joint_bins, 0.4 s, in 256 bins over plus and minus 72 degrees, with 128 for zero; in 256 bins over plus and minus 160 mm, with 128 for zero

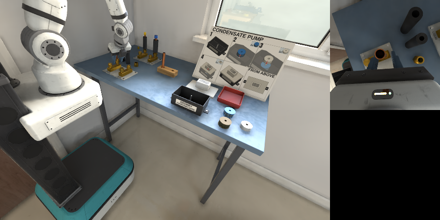R joints 9 20 142 67 32 35, 411 55 855, 14 47 -87, 96 -28 1, 36. Torso joints 454. Camera -177 -624 1222, 67 36 -64, 54 -84 9

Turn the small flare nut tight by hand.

127 133 118 102 139 126 85 128
